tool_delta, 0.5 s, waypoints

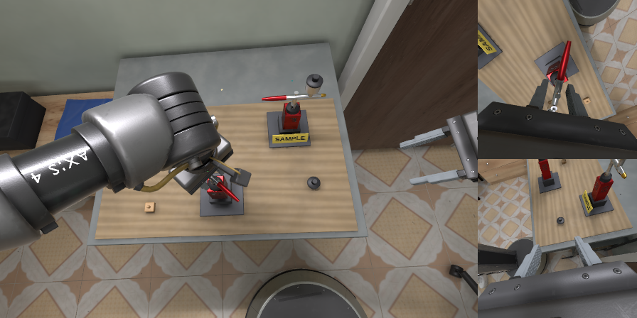R 310 489 168, -67 74 -2, -2 0 100, 66. L -97 510 152, 0 100 -1, -69 0 -73, 35. Camera 683, -7 93 35, 100 8 0

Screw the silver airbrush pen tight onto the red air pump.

R500500500 L500500485500500492509
